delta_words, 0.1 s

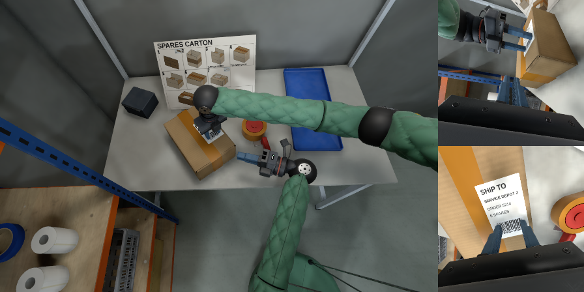R -67 728 416, 0 100 0, 82 0 57, 40. L 36 690 297, -94 7 32, 7 100 -2, 8. Base. Camera 845, -5 90 44, 100 6 0

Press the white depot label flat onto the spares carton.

R right 1 down 3 tipaway 0 L away 1 tipaway 0 open 1
